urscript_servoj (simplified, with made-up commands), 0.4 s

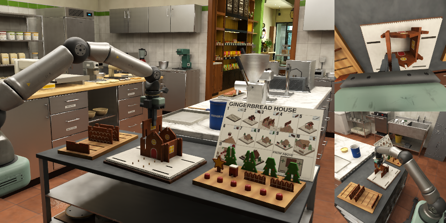R joints 20 51 -4 62 4 67 -18, 658 -249 171, 0 0 -100, -10 -100 0, 7. Torso joints 580. Base. Camera -559 -1045 525, 84 50 -20, 51 -86 1
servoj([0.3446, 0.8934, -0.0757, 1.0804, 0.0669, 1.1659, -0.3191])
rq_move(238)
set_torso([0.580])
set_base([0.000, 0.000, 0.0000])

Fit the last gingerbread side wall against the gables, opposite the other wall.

servoj([0.3467, 0.9425, -0.0723, 1.1133, 0.0691, 1.0829, -0.3224])
rq_move(254)
